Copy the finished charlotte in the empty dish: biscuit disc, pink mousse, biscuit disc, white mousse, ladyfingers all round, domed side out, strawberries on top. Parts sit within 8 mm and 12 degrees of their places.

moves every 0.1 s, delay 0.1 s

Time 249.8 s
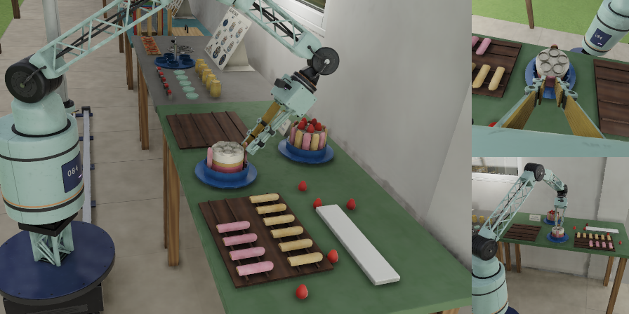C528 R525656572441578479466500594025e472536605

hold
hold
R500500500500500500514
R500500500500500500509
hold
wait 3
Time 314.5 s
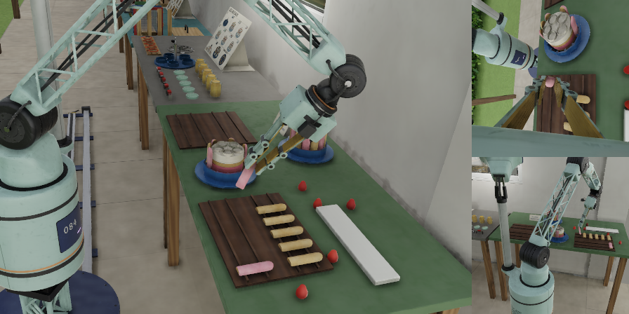C528 R525645525445582515583552521025e475512525

R500497522513491496500
R499498521513491495500
R498499519513491495500
R498499517513491495500
R500498516512492496500
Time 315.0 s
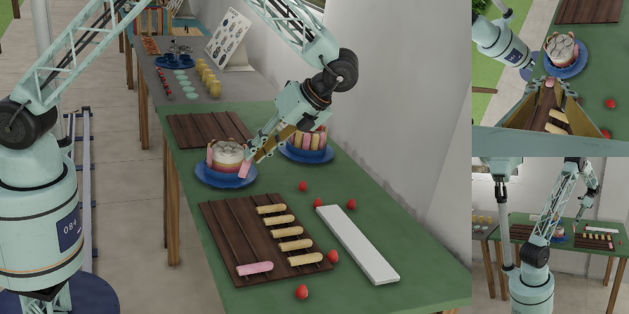C528 R525644536448582524580537548025e472509528

R500497516511493496500
R500498515510493496500
R499499513510493496500
R499501512509494496500
R499501511508495496500
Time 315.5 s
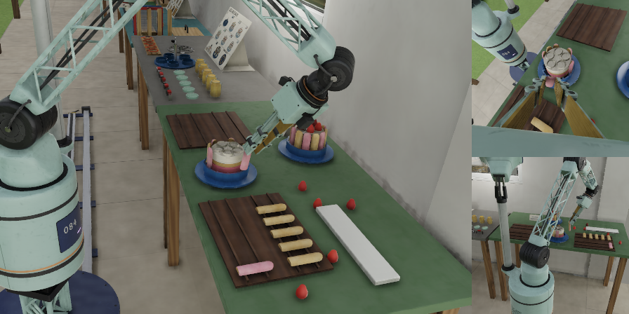C528 R524643545450581532573519565025e471508528

R499501510508495496500
R500502508507496497500
R499502507506496497500
R498504507506496497500
R497505507505497497500
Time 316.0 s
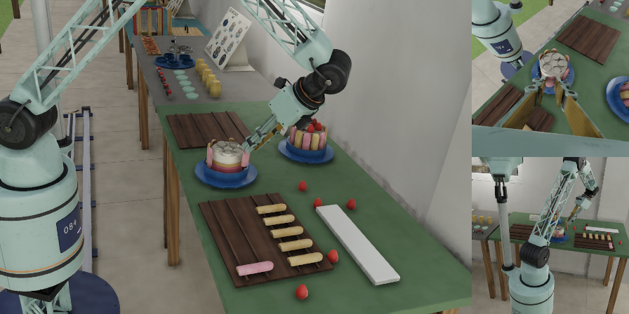C528 R524644550452579538567505574025e470508529

R496508506503499498500
R495508506502499499500
R495508505
R496506503
R497504502
